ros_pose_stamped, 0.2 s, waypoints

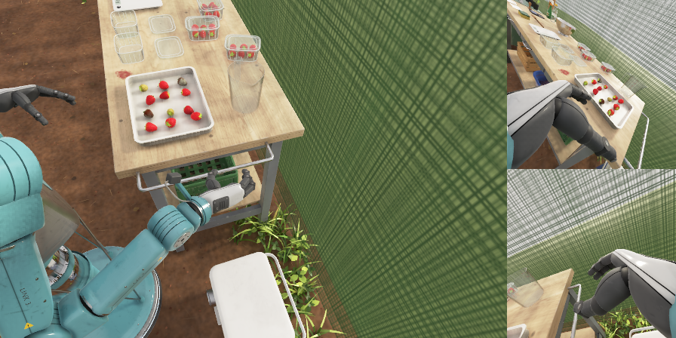R 373 -422 974, 81 39 -43, 43 -90 -2, 60, tips 15 9 124, 21 84 126, 4 85 125. L 329 95 990, 17 -91 -37, -95 -26 20, 96, tips 15 12 123, 21 -106 124, 4 -106 125. Camera 0 -639 1611, 53 22 -82, 44 -90 5
right_pose: {position: {x: 0.3728, y: -0.4219, z: 0.9744}, orientation: {x: -0.827, y: -0.180, z: -0.518, w: 0.125}}
right_gripper: {position: 0.0601}
right_thumb: {thumb_x: 0.0152, thumb_y: 0.0094, thumb_z: 0.1244}
right_index: {index_x: 0.0211, index_y: 0.0839, index_z: 0.1256}
right_middle: {middle_x: 0.0041, middle_y: 0.0850, middle_z: 0.1254}
left_pose: {position: {x: 0.3288, y: 0.0951, z: 0.9903}, orientation: {x: 0.691, y: -0.458, z: 0.389, w: 0.403}}
left_gripper: {position: 0.0960}
left_thumb: {thumb_x: 0.0152, thumb_y: 0.0119, thumb_z: 0.1231}
left_index: {index_x: 0.0212, index_y: -0.1056, index_z: 0.1243}
left_middle: {middle_x: 0.0040, middle_y: -0.1061, middle_z: 0.1253}

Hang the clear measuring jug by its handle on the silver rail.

right_pose: {position: {x: 0.5115, y: -0.3413, z: 0.9897}, orientation: {x: -0.862, y: -0.213, z: -0.457, w: 0.055}}
right_gripper: {position: 0.0559}
right_thumb: {thumb_x: 0.0152, thumb_y: 0.0114, thumb_z: 0.1244}
right_index: {index_x: 0.0211, index_y: 0.0819, index_z: 0.1256}
right_middle: {middle_x: 0.0041, middle_y: 0.0820, middle_z: 0.1253}
left_pose: {position: {x: 0.3289, y: 0.0951, z: 0.9901}, orientation: {x: 0.690, y: -0.459, z: 0.390, w: 0.403}}
